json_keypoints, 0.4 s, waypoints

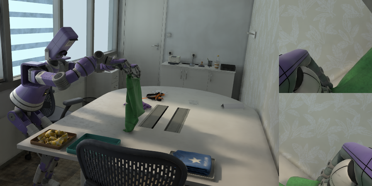R 742 -119 426, 60 10 -79, 78 13 61, 0, tips 16 40 125, 22 51 126, 8 52 126, -12 47 122. L 738 171 345, 60 -5 -80, -79 7 -60, 0, tips 15 -39 125, 21 -52 126, 7 -52 125, -12 -46 122. Base. Camera 1245 -1916 782, -22 94 -26, 97 24 6
{"right": {"points": [669.7, -130.3, 520.8, 734.0, -120.0, 419.5, 749.6, -117.5, 431.7], "thumb": [15.6, 40.3, 125.1], "index": [22.4, 51.0, 125.9], "middle": [8.0, 51.7, 125.5], "ring": [-12.5, 47.3, 122.0]}, "left": {"points": [666.1, 177.4, 440.2, 730.5, 172.1, 338.6, 746.4, 170.7, 350.7], "thumb": [15.4, -38.7, 125.0], "index": [21.3, -51.7, 126.1], "middle": [6.8, -52.1, 125.5], "ring": [-12.5, -46.4, 122.0]}, "base": [0.0, 0.0, 0.000]}

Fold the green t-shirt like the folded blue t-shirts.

{"right": {"points": [625.5, -128.1, 499.6, 683.8, -118.8, 394.6, 700.1, -116.2, 405.8], "thumb": [21.5, 86.3, 95.9], "index": [17.4, 22.2, 109.9], "middle": [4.7, 38.1, 117.6], "ring": [-12.5, 47.6, 122.0]}, "left": {"points": [620.4, 176.3, 419.3, 679.7, 171.4, 314.7, 696.2, 170.0, 326.0], "thumb": [21.6, -84.9, 95.7], "index": [17.6, -22.7, 110.1], "middle": [4.8, -38.0, 117.5]}, "base": [-0.1, -0.2, 0.000]}
